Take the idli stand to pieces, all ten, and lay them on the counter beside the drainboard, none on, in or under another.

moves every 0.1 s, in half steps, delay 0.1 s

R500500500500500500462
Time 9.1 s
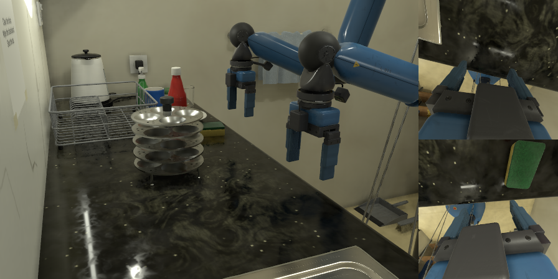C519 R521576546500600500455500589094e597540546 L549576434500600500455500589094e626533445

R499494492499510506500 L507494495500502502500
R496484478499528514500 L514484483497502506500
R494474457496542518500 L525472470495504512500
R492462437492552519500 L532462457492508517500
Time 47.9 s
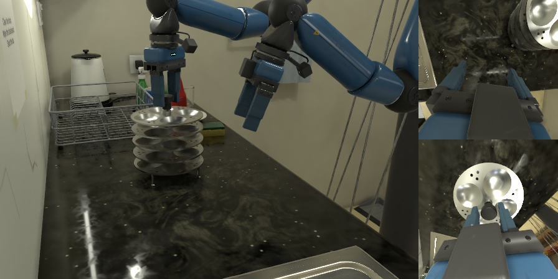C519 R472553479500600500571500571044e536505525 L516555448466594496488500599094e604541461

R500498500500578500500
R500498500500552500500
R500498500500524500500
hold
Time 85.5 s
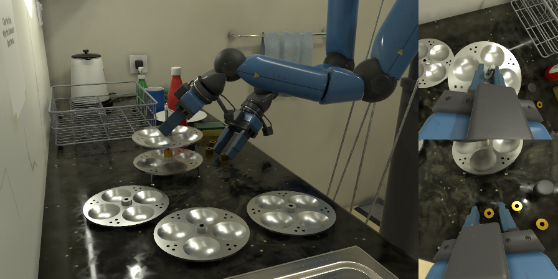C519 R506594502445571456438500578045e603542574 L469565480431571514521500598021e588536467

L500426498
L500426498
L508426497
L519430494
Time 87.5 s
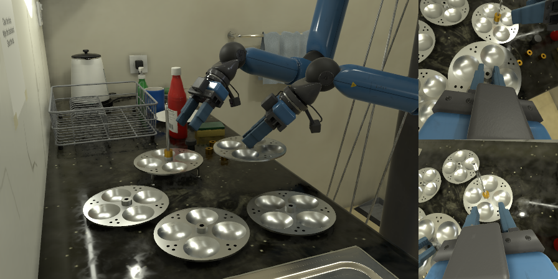C519 R481570490447571453434500575045e580541558 L520578471430571508512500599021e641541464

L504516498
hold
hold
hold
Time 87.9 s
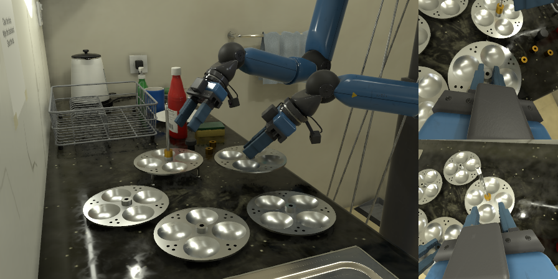C519 R481570489447571453434500575045e579541558 L520581471430571508512500599021e641541464

R491508491 L498508500
R480518480 L498518502
R473530469 L498526500
R467540465 L498532498
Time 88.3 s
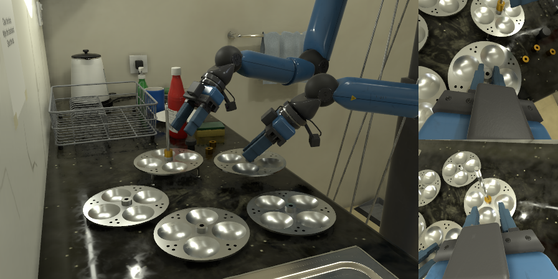C519 R477574485447571453434500575045e575539555 L520585471430571508512500599021e641541464

R469540469 L498530498
R474532475 L500524498
R481524484 L502518498
R487518491 L504514500
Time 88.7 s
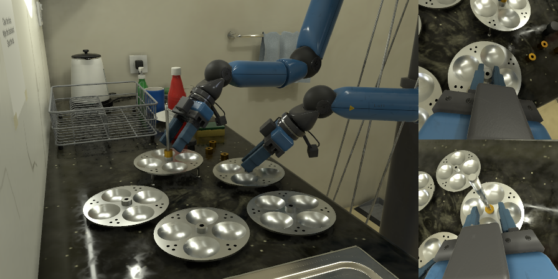C519 R471582479447571453434500575045e569537551 L520591471430571508512500599021e640541464

R492510497
R498502500 L502502500
L500500500
hold
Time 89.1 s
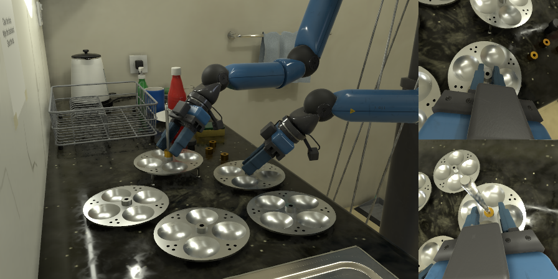C519 R470583479447571453434500575045e568536550 L520592471430571508512500599021e640541464

R500500500500498500467 L500500500500498500525
hold
hold
hold
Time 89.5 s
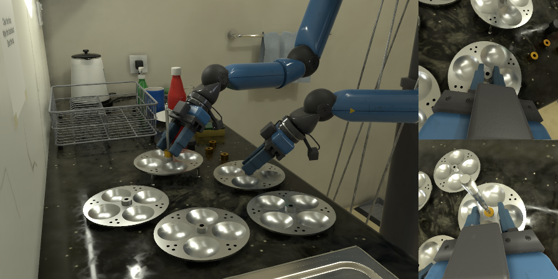C519 R470583478448571452433500574029e568536550 L520592471430571508511500599031e641541464

hold
hold
R500496500 L500498500
R500482498 L500490500
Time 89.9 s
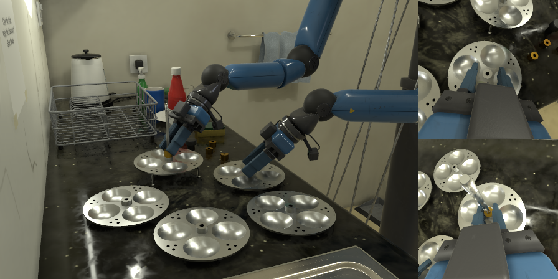C519 R470583479448571452433500574021e568536550 L520592471430571508511500599046e640541464

R500462498 L500480498
R500444498 L502470498
R500432498 L500462500
R500424498 L496452498
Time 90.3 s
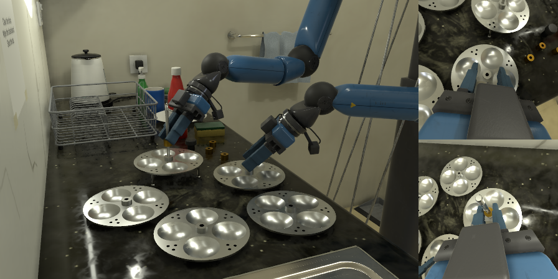C519 R470572478447571453433500574021e568536550 L520586471430571508511500599046e641541464

R500424498 L492444497
R500422498 L488440497
R500418500 L486442497
R500414500 L488450497
